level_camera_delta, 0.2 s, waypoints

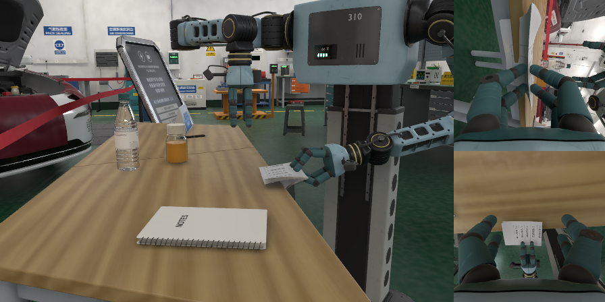R 32 122 979, 0 100 -1, -2 1 100, 99, tips 18 -58 131, 19 57 131, -19 58 131, -19 -58 131. L 179 254 971, -97 23 -8, -23 -97 -2, 2, tips 18 7 128, 19 -11 130, -19 -9 129, -19 8 128. Camera 276, 0 20 98, 100 1 0

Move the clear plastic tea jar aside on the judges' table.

R461481532501504500501t500499500i500500500m500501500r500500500 L507460501499500505498t500492496i500518491m500517491r500485492
